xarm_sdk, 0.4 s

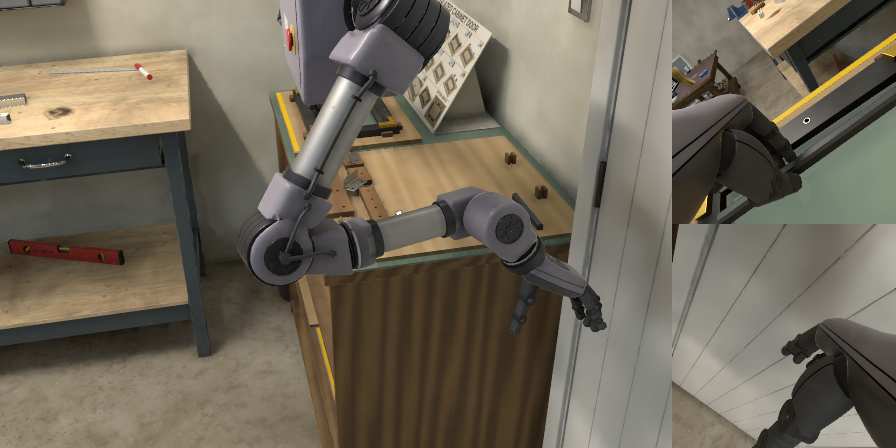R 257 -318 93, -1 -10 -100, 100 5 -2, 96, tips 15 -12 123, 26 105 124, 5 106 125, -16 106 122, -40 102 103. L 77 756 41, -4 7 -100, 100 -4 -5, 11, tips 16 -32 125, 21 -59 126, 5 -58 126, -12 -43 56, -28 -40 51. Base. Camera -215 -1199 843, 13 85 -51, 98 -18 -4
right.set_servo_cartesian([256.7, -317.7, 93.0, -179.1, 5.5, 92.8])
right.set_gripper_position(850)
right.move_thumb(15.0, -12.0, 123.1)
right.move_index(25.9, 105.4, 124.4)
right.move_middle(5.0, 106.2, 125.3)
right.move_ring(-16.1, 106.2, 121.7)
right.move_little(-39.7, 102.0, 103.2)
left.set_servo_cartesian([77.3, 756.1, 40.7, -177.4, -3.9, 87.3])
left.set_gripper_position(100)
left.move_thumb(15.8, -31.8, 124.7)
left.move_index(21.4, -58.6, 126.4)
left.move_middle(5.0, -57.6, 125.5)
left.move_ring(-11.8, -43.0, 55.6)
left.move_little(-27.7, -40.2, 51.1)
base.move(0.0, 0.0, 0.0)

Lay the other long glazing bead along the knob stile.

left.set_servo_cartesian([77.3, 756.0, 40.6, -177.4, -3.9, 87.3])
left.set_gripper_position(210)
left.move_thumb(14.8, -26.9, 124.3)
left.move_index(22.4, -66.2, 125.3)
left.move_middle(5.0, -65.3, 125.4)
left.move_ring(-11.7, -39.7, 64.0)
left.move_little(-27.0, -37.9, 58.0)
base.move(-0.1, 0.1, 0.0)
